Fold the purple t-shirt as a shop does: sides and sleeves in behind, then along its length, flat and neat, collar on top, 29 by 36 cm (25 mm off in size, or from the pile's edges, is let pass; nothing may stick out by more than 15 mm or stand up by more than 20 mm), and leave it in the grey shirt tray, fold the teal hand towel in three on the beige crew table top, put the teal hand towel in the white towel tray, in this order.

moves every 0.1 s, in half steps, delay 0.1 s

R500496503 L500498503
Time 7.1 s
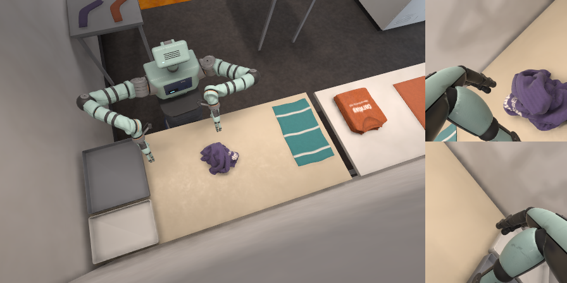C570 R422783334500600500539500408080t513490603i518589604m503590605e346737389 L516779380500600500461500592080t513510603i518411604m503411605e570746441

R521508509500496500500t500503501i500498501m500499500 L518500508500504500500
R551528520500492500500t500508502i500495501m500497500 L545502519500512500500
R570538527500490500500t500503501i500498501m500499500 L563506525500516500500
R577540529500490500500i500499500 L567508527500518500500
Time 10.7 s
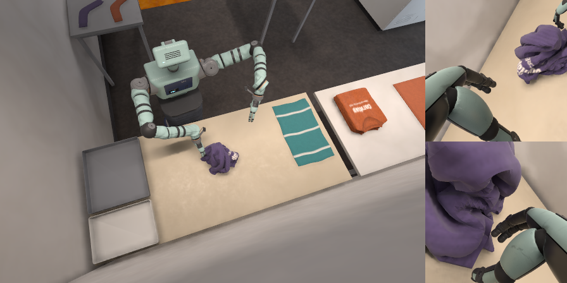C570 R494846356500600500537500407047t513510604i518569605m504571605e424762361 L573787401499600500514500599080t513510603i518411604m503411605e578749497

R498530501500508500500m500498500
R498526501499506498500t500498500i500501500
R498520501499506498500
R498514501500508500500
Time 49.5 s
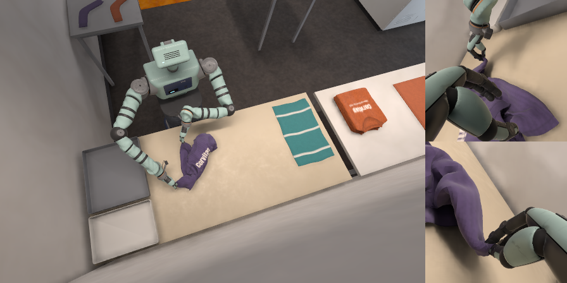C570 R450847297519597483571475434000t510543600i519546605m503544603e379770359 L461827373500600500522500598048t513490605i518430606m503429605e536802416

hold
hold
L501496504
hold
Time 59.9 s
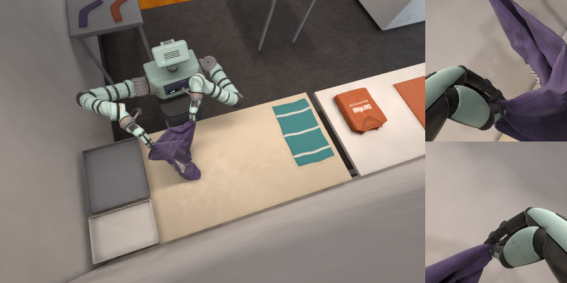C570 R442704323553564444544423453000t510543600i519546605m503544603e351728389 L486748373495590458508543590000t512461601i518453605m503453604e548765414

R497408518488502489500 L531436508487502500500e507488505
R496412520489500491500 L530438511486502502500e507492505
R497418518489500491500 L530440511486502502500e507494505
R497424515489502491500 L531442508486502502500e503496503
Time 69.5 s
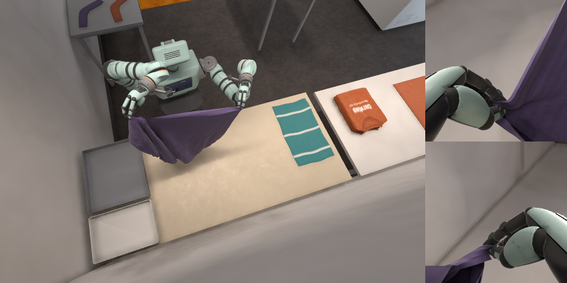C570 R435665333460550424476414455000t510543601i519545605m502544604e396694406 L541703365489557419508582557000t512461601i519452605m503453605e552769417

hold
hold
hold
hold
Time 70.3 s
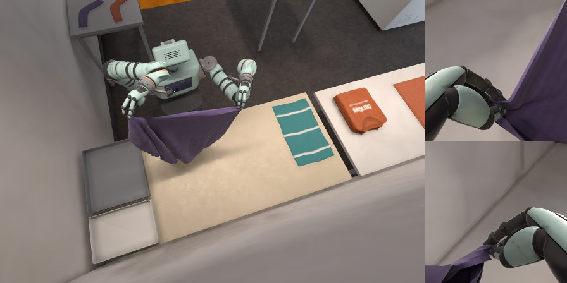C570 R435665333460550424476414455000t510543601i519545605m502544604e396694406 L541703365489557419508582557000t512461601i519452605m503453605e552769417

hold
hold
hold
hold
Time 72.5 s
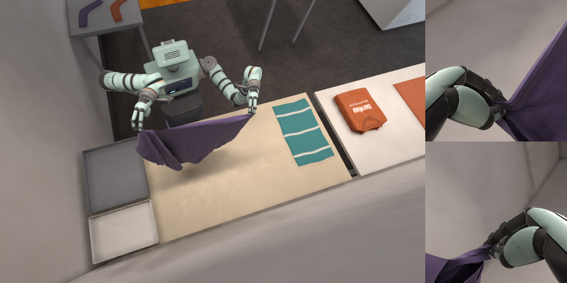C570 R446667319485542411490409459000t510543601i519545605m502544604e390701393 L553696352497549413503587549000t512461601i519452605m503453605e549766414

R521506469493476501500 L526482469492492499500
R520504467493476501500 L526482472492492499500
R521504469492476499500 L526482472490494501500
R521504469492478499500 L526482472490494501500
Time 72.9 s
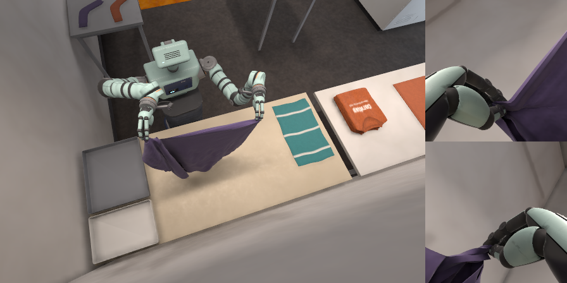C570 R452669311503537407498407463000t510543601i519544605m503544604e388705387 L560693343501543409500591543000t512461601i519452605m503453605e548763414

R521504469492478499500 L526482472492492499500
R521504469492476499500 L526484472492492499500
R521504469492476499500 L526482472492492499500
R521504469492476499500 L525482471492492499500
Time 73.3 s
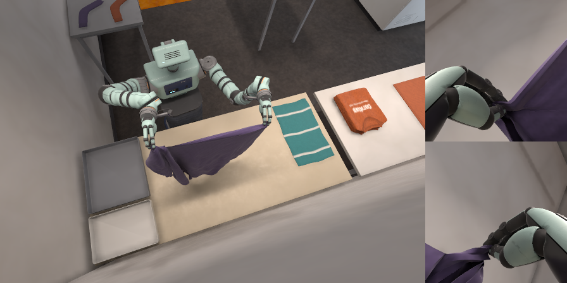C570 R458671303519531407504405469000t510543601i519544605m503544604e388710382 L567689336506537407498593537000t512461601i519452605m503453605e548758414

R521504469493476501500 L525482471490492501500
R520504467493476501500 L525482474490492501500
R519504470492478499500 L523484475493494501500
R513502484494486500500 L514488485496496501500
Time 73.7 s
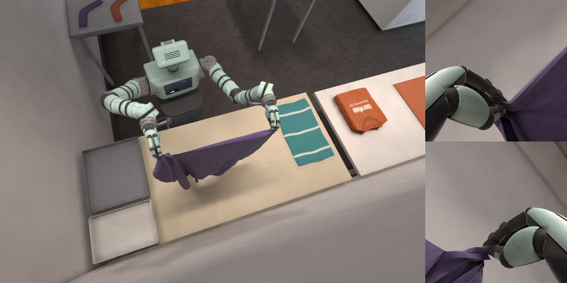C570 R464672296534527410509404475000t510543601i519544605m503544604e389716376 L573686329511532406496595532000t512461601i519452605m503453605e547752415

hold
hold
hold
hold
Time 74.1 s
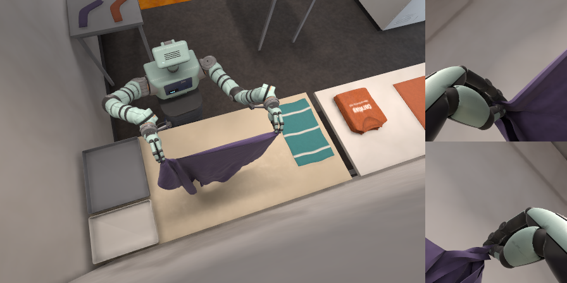C570 R464672295536526410510403476000t510543601i519544605m503544604e389716376 L573685328511531406496595531000t512461601i519452605m503453605e546752415

L500498503
R497498500
hold
hold
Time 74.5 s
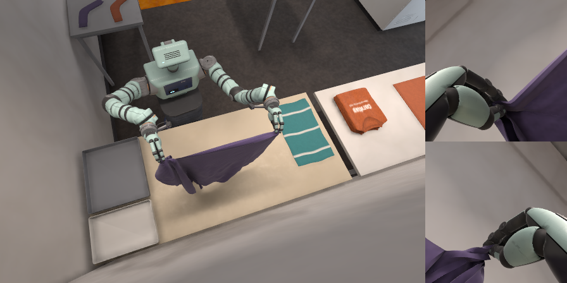C570 R464673295536526410510403476000t510543601i519544605m503544604e389717376 L573685328511531406496595531000t512461601i519452605m503453605e546752415

hold
hold
hold
hold
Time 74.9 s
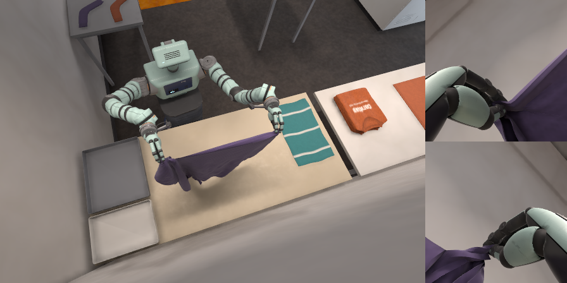C570 R464672295536526410510403476000t510543601i519544605m503544604e389717376 L573685328511531406496595531000t512461601i519452605m503453605e547752415

hold
hold
hold
hold
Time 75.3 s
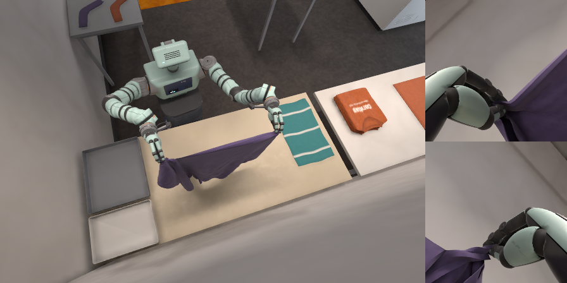C570 R464673295536526410510403476000t510543601i519544605m503544604e389717376 L573685328511531406496595531000t512461601i519452605m503453605e547752415

hold
hold
hold
hold
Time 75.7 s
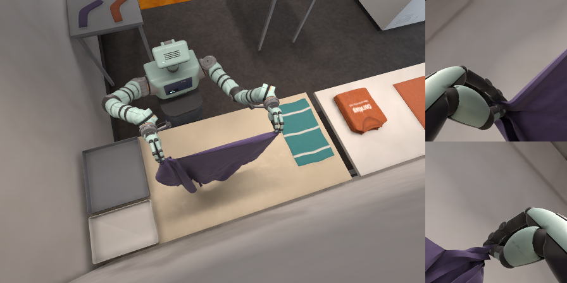C570 R464673295536526410510403476000t510543601i519544605m503544604e389717376 L573685328511531406496595531000t512461601i519452605m503453605e547752415

hold
hold
hold
hold
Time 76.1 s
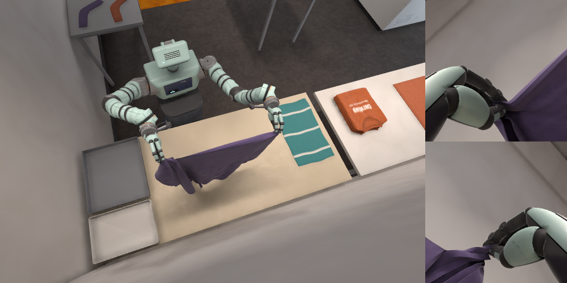C570 R464673295536526410510403476000t510543601i519544605m503544604e389717376 L573685328511531406496595531000t512461601i519452605m503453605e547752415

hold
hold
hold
hold
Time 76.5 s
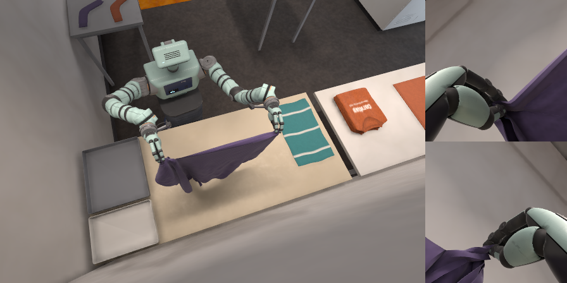C570 R464673295536526410510403476000t510543601i519544605m503544604e389717376 L573685328511531406496595531000t512461601i519452605m503453605e547752415

hold
hold
hold
hold
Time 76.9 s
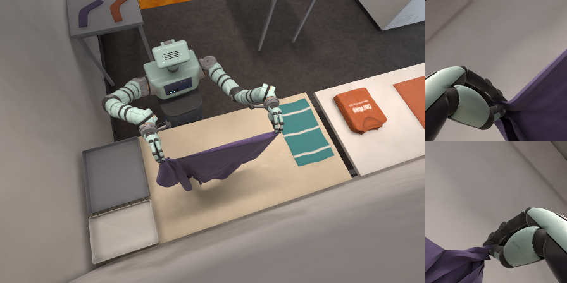C570 R464673295536526410510403476000t510543601i519544605m503544604e389717376 L573685328511531406496595531000t512461601i519452605m503453605e547752415

hold
hold
hold
hold
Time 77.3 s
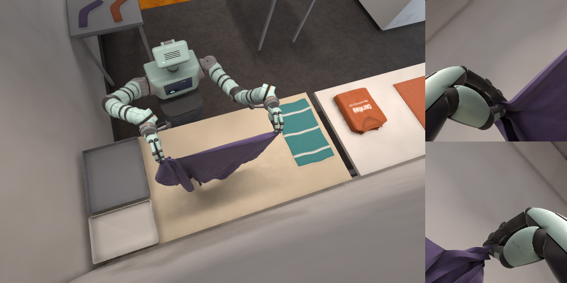C570 R464673295536526410510403476000t510543601i519544605m503544604e389717376 L573685328511531406496595531000t512461601i519452605m503453605e547752415

hold
hold
hold
hold
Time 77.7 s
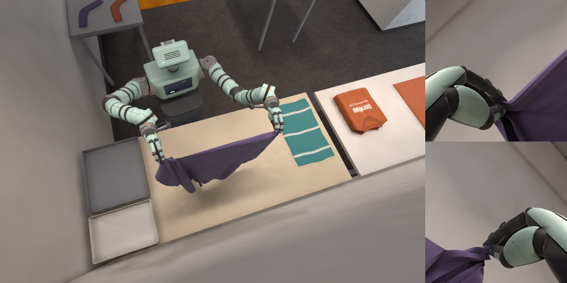C570 R464673295536526410510403476000t510543601i519544605m503544604e389717376 L573685328511531406496595531000t512461601i519452605m503453605e547752415

hold
hold
hold
hold
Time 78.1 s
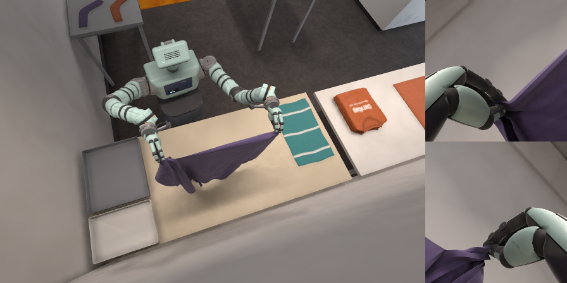C570 R464673295536526410510403476000t510543601i519544605m503544604e389717376 L573685328511531406496595531000t512461601i519452605m503453605e547752415

hold
hold
hold
hold
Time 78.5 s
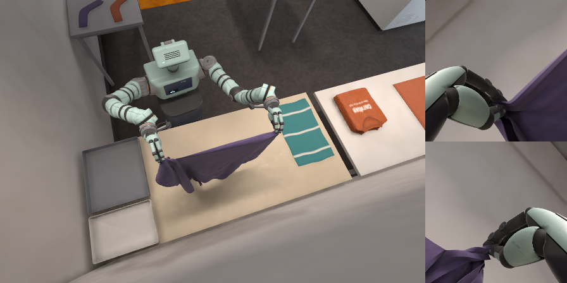C570 R464673295536526410510403476000t510543601i519544605m503544604e389717376 L573685328511531406496595531000t512461601i519452605m503453605e547752415

hold
hold
hold
hold
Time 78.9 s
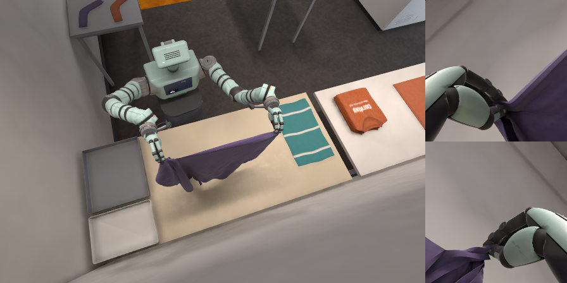C570 R464673295536526410510403476000t510543601i519544605m503544604e389717376 L573685328511531406496595531000t512461601i519452605m503453605e547752415

hold
hold
hold
hold
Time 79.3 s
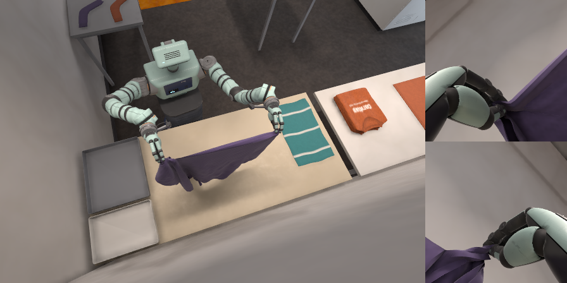C570 R464673295536526410510403476000t510543601i519544605m503544604e389717376 L573685328511531406496595531000t512461601i519452605m503453605e547752415

hold
hold
hold
hold
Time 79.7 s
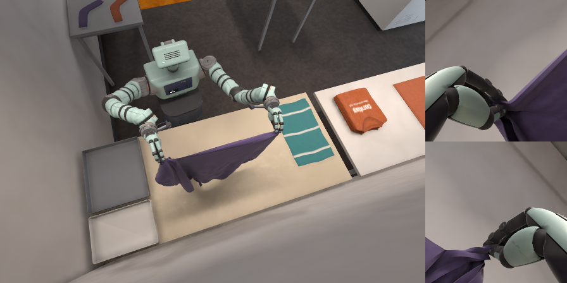C570 R464673295536526410510403476000t510543601i519544605m503544604e389717376 L573685328511531406496595531000t512461601i519452605m503453605e547752415

hold
hold
hold
hold
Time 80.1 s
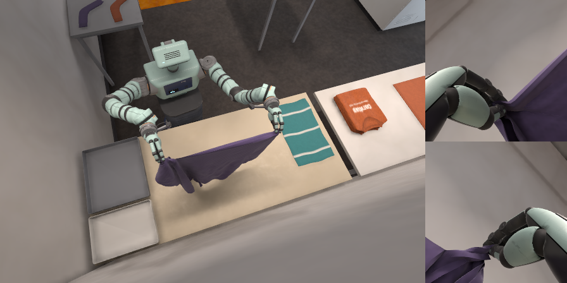C570 R464673295536526410510403476000t510543601i519544605m503544604e389717376 L573685328511531406496595531000t512461601i519452605m503453605e547752415

hold
hold
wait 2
R495518512507496502500 L498518513506500500500
R493540519511494504500 L494540521511500501500
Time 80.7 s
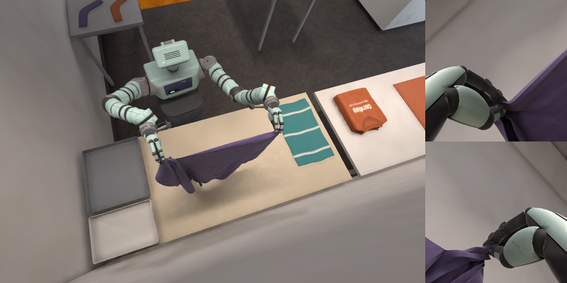C570 R464675296537528411511404474000t510543601i519544605m503544604e388717376 L573687329511533406496594533000t512461601i519452605m503453605e547754415

R490546522512492505500 L491546523514500501500e502546493
R490546522514492507500 L491548523517500501500
R490548525514492507500 L491548523517500501500
R492546528515492505500 L492546528515500503500
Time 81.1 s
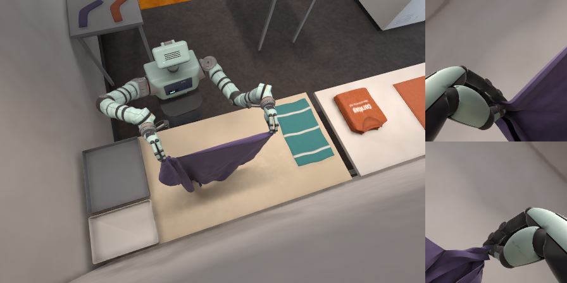C570 R462686300540538417517407466000t510543601i519544605m503544604e379719377 L572699334511543411495590543000t512461601i519452605m503453605e548764414

R492546528516494507500 L491546529517500501500
R492546531516496510500 L492546531520502502500
R490546532518498511500 L492548531520504502500
R490544532518498508500 L492548531520502502500
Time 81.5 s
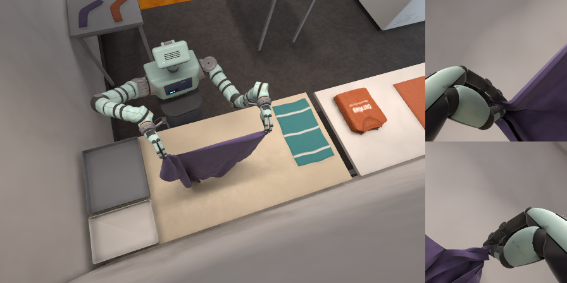C570 R460698306540550423524414456000t510543601i519544605m503544604e373720379 L570711340510555417494584555000t512461601i519452605m503453605e550771415

R490544532518498508500 L490546532520502502500
R489546533518498511500e480496514 L489546533520502502500
R489546536516498510500 L489546536523502502500
R490546538516498510500 L490546538523504502500
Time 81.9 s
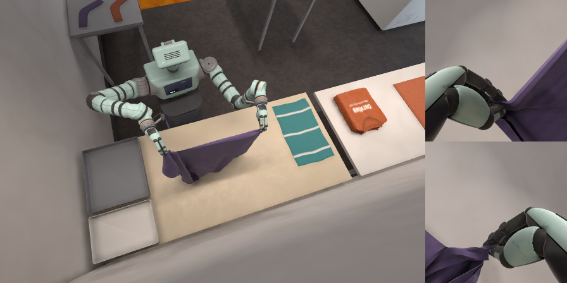C570 R458709313537562431530421446000t510543601i519544605m503544604e367720382 L567722347508567426494574566000t512461601i519452605m503453605e551778417

R490544538518498508500 L490546538520504502500e501524504
R488544539518498508500 L488546539520502502500
R487546540518498511500 L487546540523502502500
R488546542518496511500 L487546540523502502500
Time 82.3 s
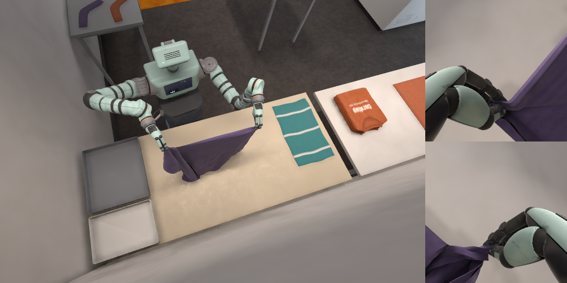C570 R455722323532574441537433436000t510543601i519544605m503544604e362721384 L565735356506578438494562578000t512461601i519453605m503453605e552783418

R488544542518496508500 L488546542520502502500
R487544543518498508500 L488546544520502502500
R487544546516498510500 L487546546523502502500
R488544547516498510500 L488546547523502502500
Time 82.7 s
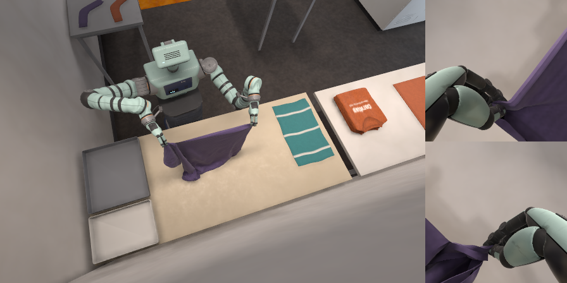C570 R452733333528583451542444429000t510543601i519544605m503544604e358723386 L562746366505587450494550586000t512461601i519453605m503453605e555789423

R488546547516498510500 L486546549521502503500e543518547
R486546549516498510500 L485546550521504503500e552514561
R486544551518498508500 L486546551521504503500e553508568
R485544553519498510500 L485546553521504503500e554502575
